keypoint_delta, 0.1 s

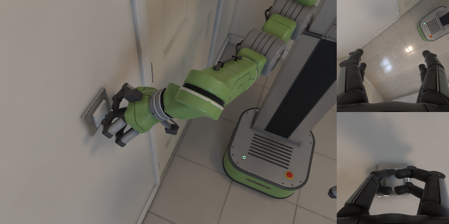R -131 535 322, -76 62 20, -25 0 -97, 0, tips 0 -1 147, 18 11 109, -18 11 108, -18 -11 108. L 312 410 135, -26 96 7, 83 19 52, 126, tips 18 74 147, 18 -74 147, -18 -74 147, -18 74 147. Camera 1716, 0 85 53, 100 0 0

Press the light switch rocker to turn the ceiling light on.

R525499492502502497503502497t500499500i500500501m500500500r500500500 L499500501500500499500501499
